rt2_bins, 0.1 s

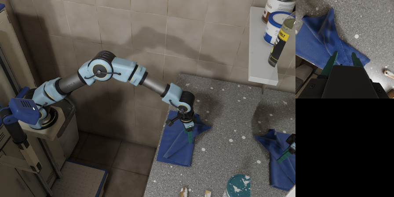R 255 -832 978, 4 -16 -99, -87 -50 5, 46. Camera -525 -834 2045, 66 17 -73, 26 -97 1

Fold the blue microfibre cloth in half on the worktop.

0 118 136 128 132 131 141 109
